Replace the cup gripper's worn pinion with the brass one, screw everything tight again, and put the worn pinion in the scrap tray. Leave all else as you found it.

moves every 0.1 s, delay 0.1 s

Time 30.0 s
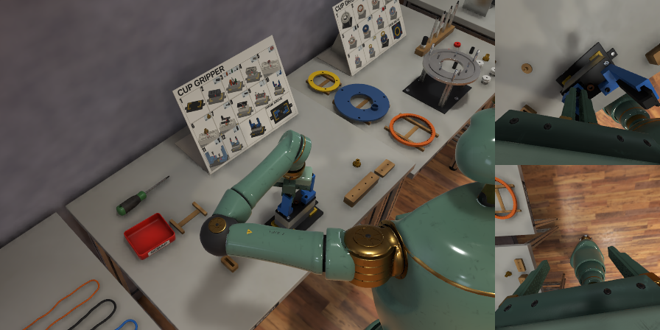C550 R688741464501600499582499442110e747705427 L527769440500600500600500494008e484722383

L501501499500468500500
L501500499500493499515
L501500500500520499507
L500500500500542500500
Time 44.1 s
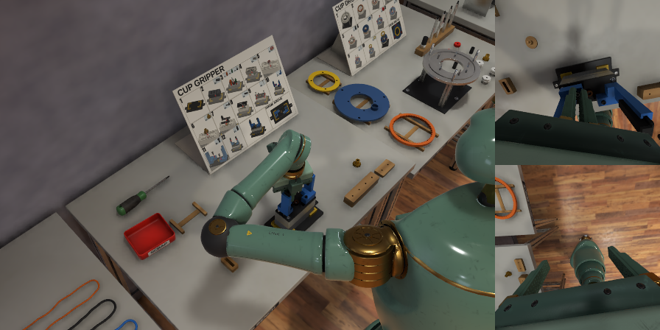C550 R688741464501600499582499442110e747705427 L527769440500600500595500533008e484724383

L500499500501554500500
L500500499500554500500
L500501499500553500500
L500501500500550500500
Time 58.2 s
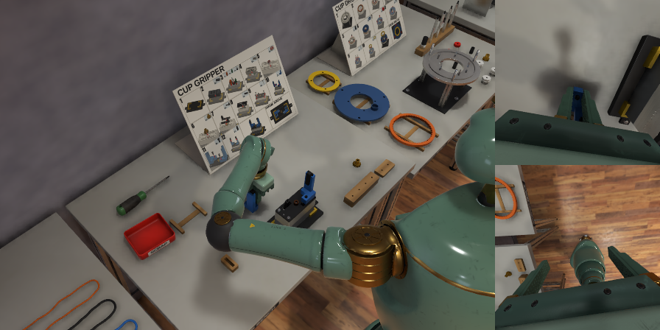C550 R688741464501600499582499442110e747705427 L504792457500600500570500429018e486728389

L500503500
hold
L500501499500500500514
L500501499500500500510
hold
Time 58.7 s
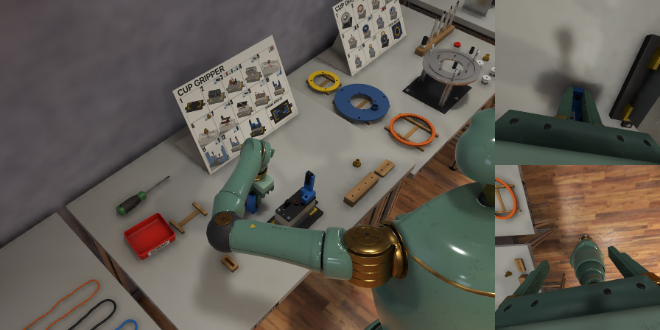C550 R688741464501600499582499442110e747705427 L504794458500600500570500429019e486729389

L500500500
hold
hold
L500495499
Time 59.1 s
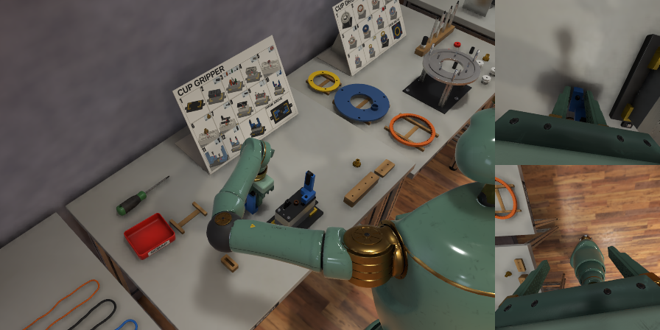C550 R688741464501600499582499442110e747705427 L504794458500600500570500429028e486729389

L500488500
L500477500
L500467500
L500461499
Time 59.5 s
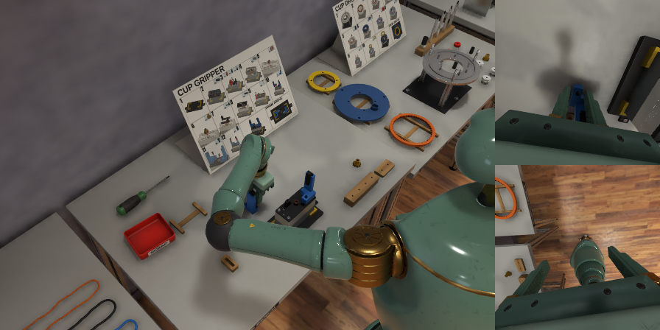C550 R688741464501600499582499442110e747705427 L504788458500600500570500429028e486726388

L501457499
L501455500
L500454500
L501455499499499500500
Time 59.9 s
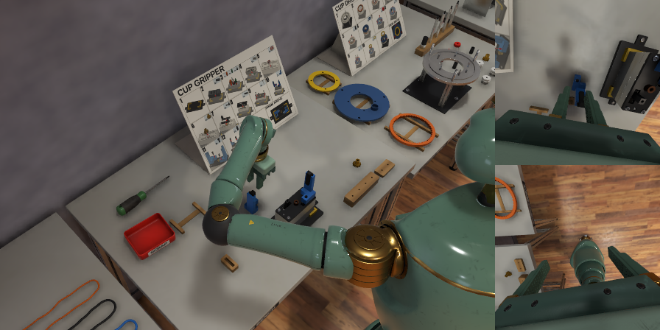C550 R688741464501600499582499442110e747705427 L504770458500600500570501429028e485719388

L504457498499497500500
L511463494500491500500
L519472490500483500500
L530482484500473500500
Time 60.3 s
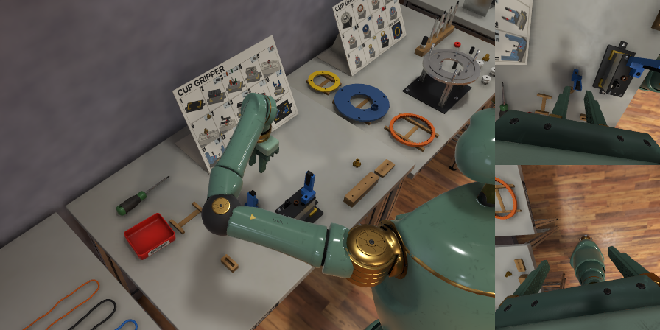C550 R688741464501600499582499442110e747705427 L506751456500600500575501434028e485711389

L540490480500465500500
L546494477499460499500
L549498477499458499488
L549506477500458500500
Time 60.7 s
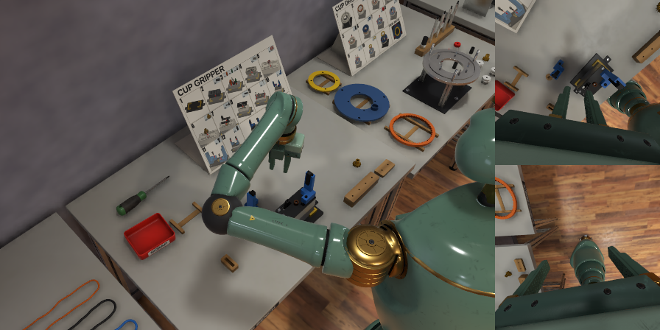C550 R688741464501600499582499442110e747705427 L523745448499600500598501479028e485711390

L545513478500460499500
L527522486499475499500
L508531496499492499500
L501535500
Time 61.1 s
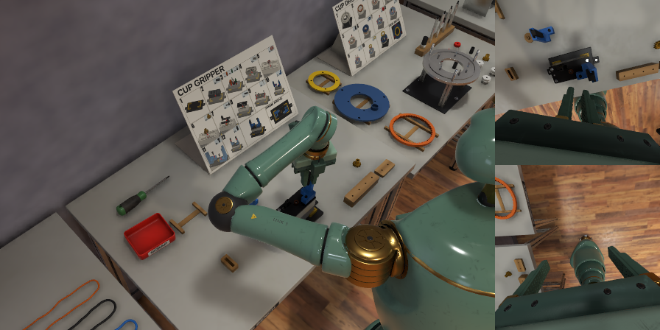C550 R688741464501600499582499442110e747705427 L540751440499600500595501532016e488719396

L501533500
L501525500
L501516500
L500507499
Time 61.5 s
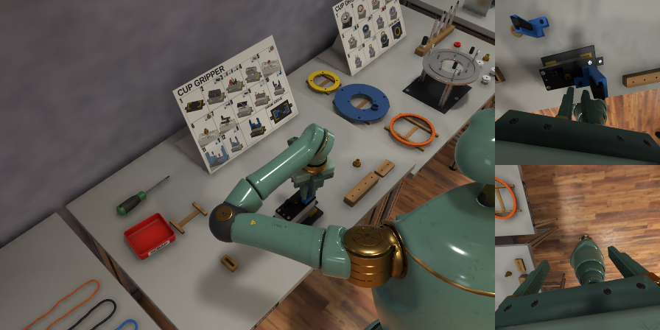C550 R688741464501600499582499442110e747705427 L541765440500600499595500532016e488727393

hold
L500499500
hold
hold
hold
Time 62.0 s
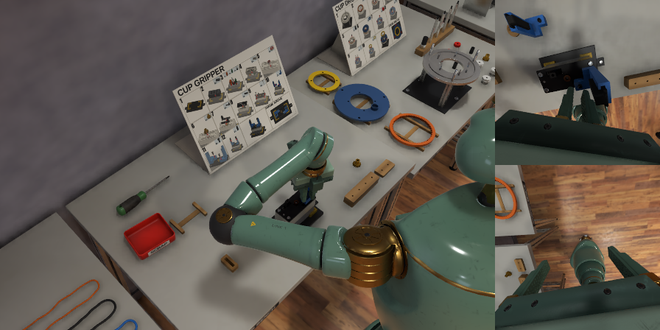C550 R688741464501600499582499442110e747705427 L541766440500600500595500532016e488728393

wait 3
L500500501500523500500
L500501503500546500500
L500502504500553500500
L500502504500554500500
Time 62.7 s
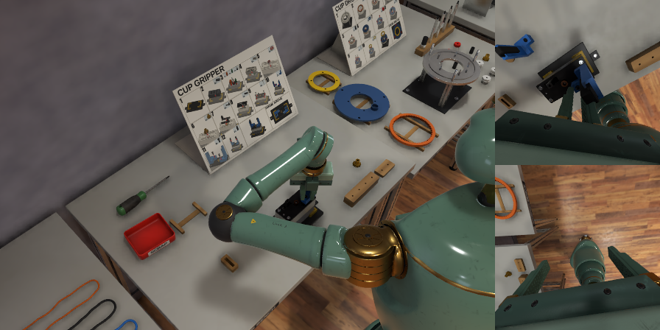C550 R688741464501600499582499442110e747705427 L541767441500600499599500487016e488725393

L499503503500553500500
L499503503501550500500
L500502502500530499500
L500501501500510500500
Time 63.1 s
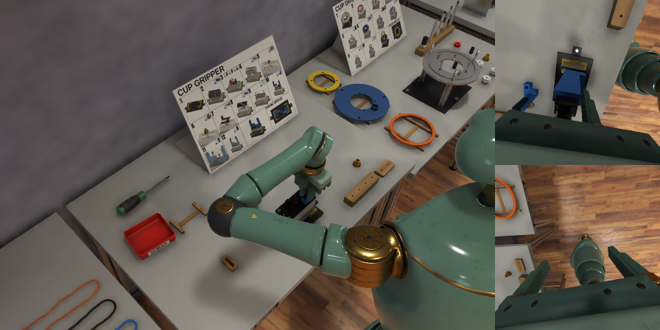C550 R688741464501600499582499442110e747705427 L540768442499600500564501423016e487721394

L501500500500501500500
L501499499500496500485
L500499499500477500500
L500500500500457500500
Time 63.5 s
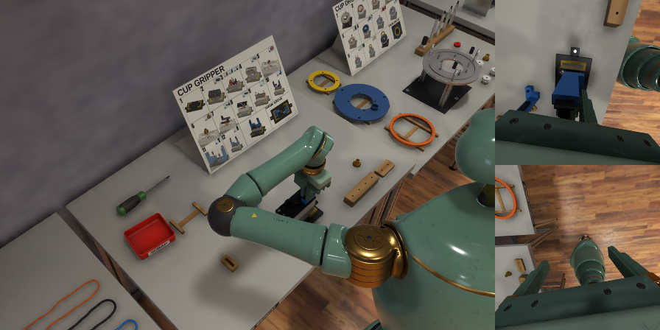C550 R688741464501600499582499442110e747705427 L540768442499600500567500425008e487721394

L500500500500447500500
L500500499500446500500
L500499499500446500500
L500499500500450500500
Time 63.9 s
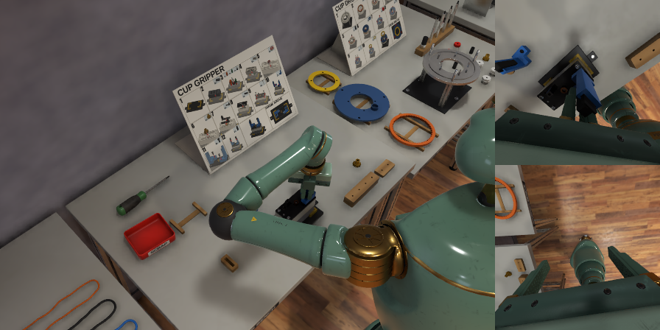C550 R688741464501600499582499442110e747705427 L541768442500600500600500495008e488725394

L500499500500469500500
L501498500500494500514
L501498499500522500507
L500498500500544500500
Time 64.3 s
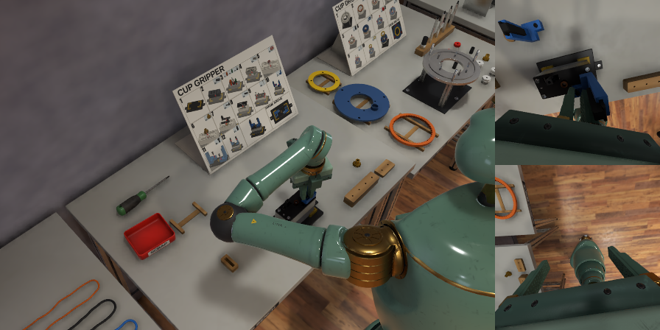C550 R688741464501600499582499442110e747705427 L541768443500600499597500526022e488727394

L500500500501552500500
L500501500501553500500
L499500499500554500500
L499500499500550500500
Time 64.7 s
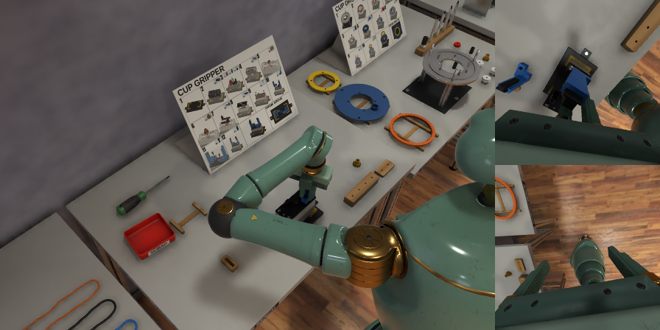C550 R688741464501600499582499442110e747705427 L540768442500600500586500449015e487723394

L500500500500530500500
L500500500500506500485
L500500500500479500500
L500499499500456500500
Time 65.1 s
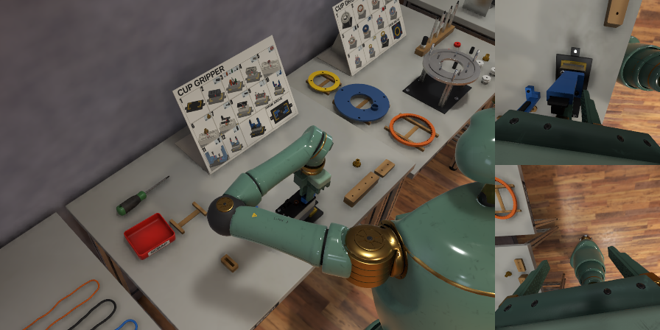C550 R688741464501600499582499442110e747705427 L540768443500600500566500425008e487720394

L501499500500447500500
L501500500500446500500
L500500499500446500500e502516499
L500499499500450500500
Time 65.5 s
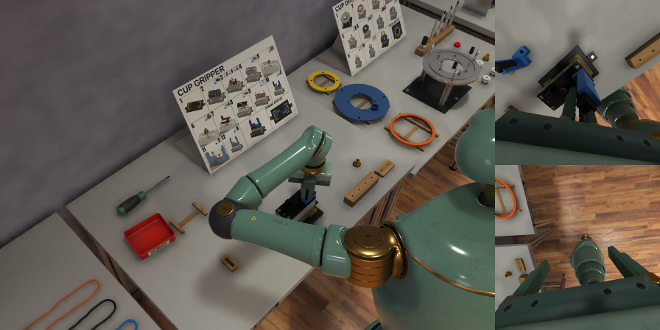C550 R688741464501600499582499442110e747705427 L541768443500600500600500495008e488724394

L500500499500469500500
L501500500
hold
L500499500500500500500
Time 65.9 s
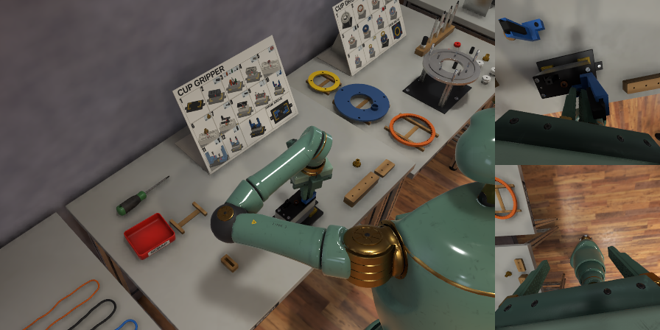C550 R688741464501600499582499442110e747705427 L541768443500600500595500533008e488728394

L500499500500504500515
L500499500500523500508
L500498500500544500500
L500499499500552500500
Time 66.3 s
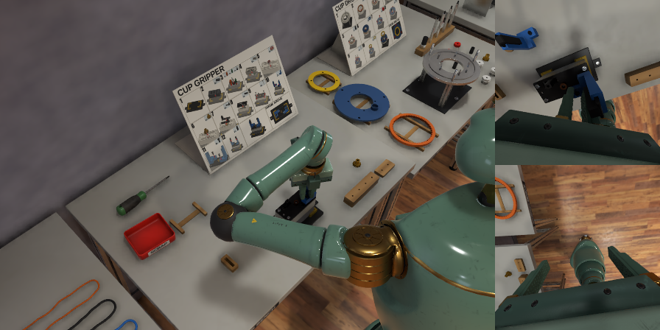C550 R688741464501600499582499442110e747705427 L541768443500600500600500508016e488727395

L500500499500553500500
L500500500500554500500
L500500500500550500500
L500500499500531500500
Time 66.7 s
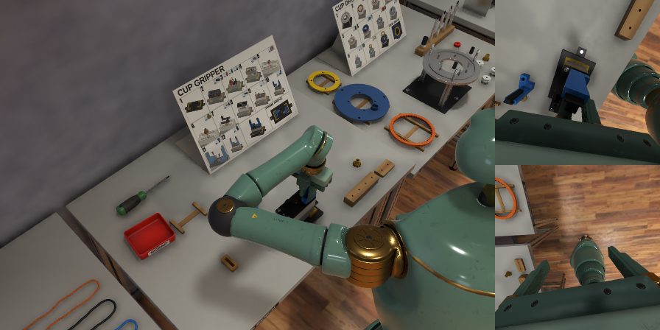C550 R688741464501600499582499442110e747705427 L540768443499600500574500433016e487721395

L500500499500506499485
L500500500500478499500
L500500500500456500500
L501500499500448500500
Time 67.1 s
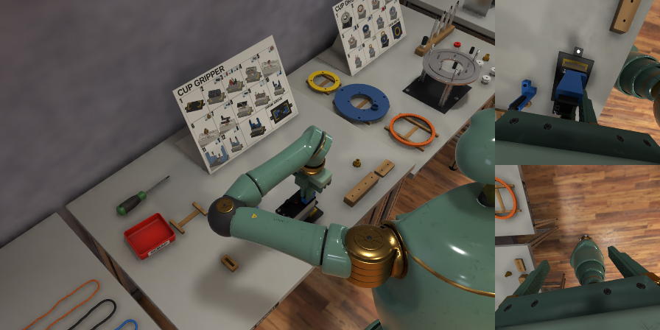C550 R688741464501600499582499442110e747705427 L540768443500600500578500438008e487721394

L501500499500446500500
L500500499500446500500
L500500500500450501500
L500499500500470501500
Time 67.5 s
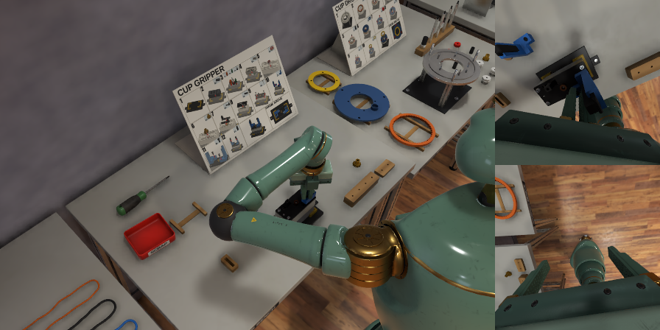C550 R688741464501600499582499442110e747705427 L541768443500600500599500515008e488725394

L500499500500494500514
L501499499500521500508
L500499499500543500500
L500499500500553500500e498492499
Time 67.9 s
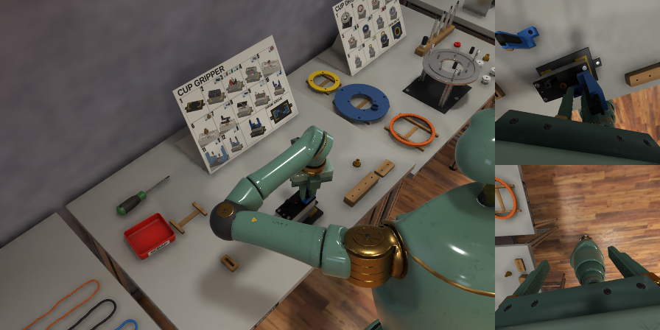C550 R688741464501600499582499442110e747705427 L541768442499600500600501509016e488726395

L500500500500554500500
L500501499500555500500
L499500500500551500500
L500499500500530500500
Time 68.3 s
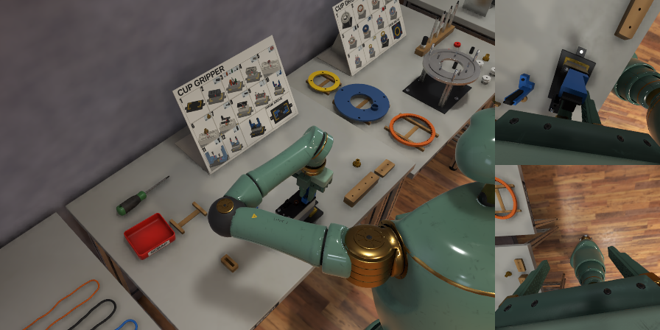C550 R688741464501600499582499442110e747705427 L540769442499600500574501432016e487722394

L500499500500506499485
L500500500500478499500
L500500499500456500500
L500500499500448500500
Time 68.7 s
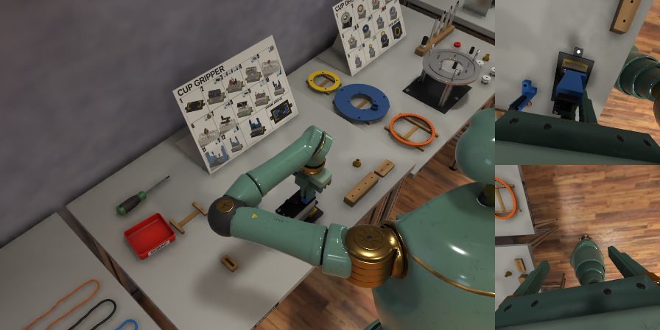C550 R688741464501600499582499442110e747705427 L540768443500600500578500438008e487721394

L500500500500446500500
L500500499500446500500
L500500499500449500500
L500499500500469500500
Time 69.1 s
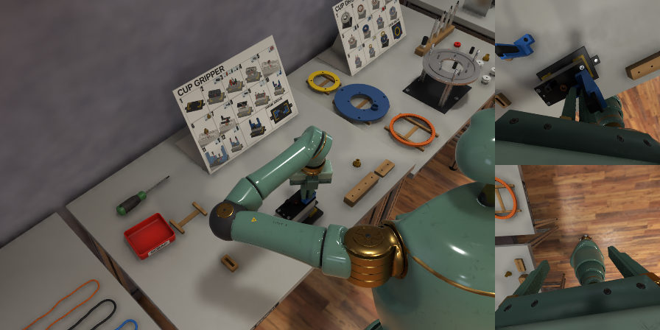C550 R688741464501600499582499442110e747705427 L541768443500600500599500515008e488725394

L500499500500494500514
L500498500500521500508
L500499499500544500500
L500500499500553500500
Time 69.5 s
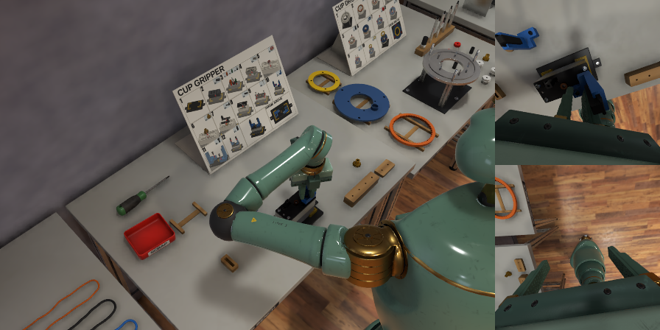C550 R688741464501600499582499442110e747705427 L541768443500600500600500508016e488726394

L500500499500553500500
L500500500500553500500
L500500500500550500500e499495500
L500500499500531500500
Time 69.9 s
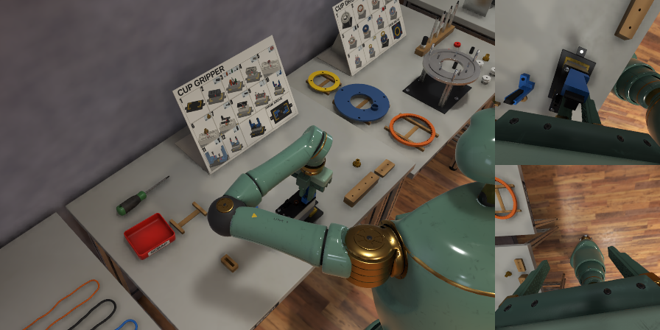C550 R688741464501600499582499442110e747705427 L540768442500600500574500433016e487721394

L500500500500507500485
L500500500500478500500
L500500500500456500500
L500500500500447500500
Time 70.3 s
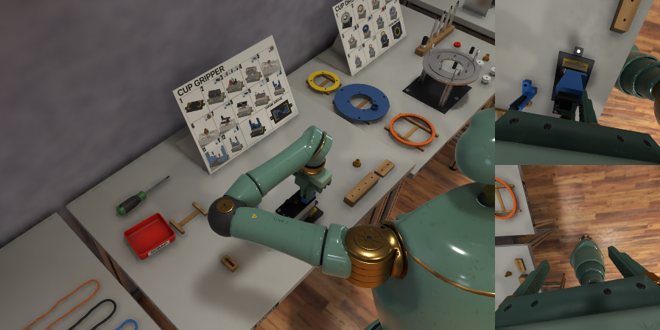C550 R688741464501600499582499442110e747705427 L540768442500600500578500438008e487721394

L500500500500446500500
L500500499500447500500
L500500499500450500500
L500500500500469500500
